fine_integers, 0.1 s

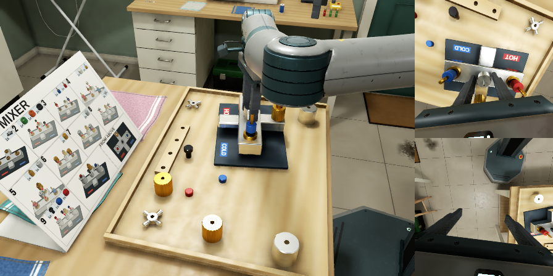R 475 -215 264, 0 0 -100, 0 100 0, 128. L 553 230 93, 0 0 -100, 62 -78 0, 49. Base. Camera 300 1063 687, 33 -71 -63, -91 -42 0
47547,-21468,26393,6,-31396,6,12800,55310,23040,9349,29644,10365,35,4943,0,0,0

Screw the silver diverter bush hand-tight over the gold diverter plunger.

47572,-21480,26412,-2,-31405,-2,12800,55365,22911,9361,25247,18697,27,4943,-3,-6,-1
